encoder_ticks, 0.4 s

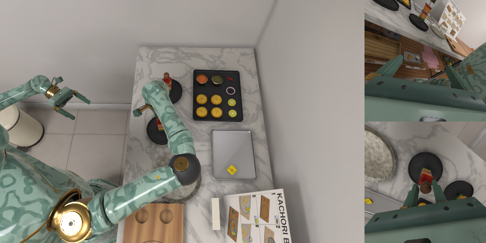R joints 112 45 -108 98 129 -97 102, 509 -237 154, 0 0 -100, 36 93 0, 34. L joints 29 51 -37 101 -78 72 -78, 415 149 68, -3 -94 -33, -92 -10 39, 110. Torso joints 315. Base. Camera 183 -487 1039, 36 16 -92, 43 -90 1
3322,2554,820,3159,3511,946,3203,34,2373,2634,1627,3200,1161,2871,1162,110,315,0,0,2048

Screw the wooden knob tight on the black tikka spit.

3279,2560,881,3158,3505,898,2906,34,2373,2634,1627,3201,1161,2871,1163,110,315,0,0,2048
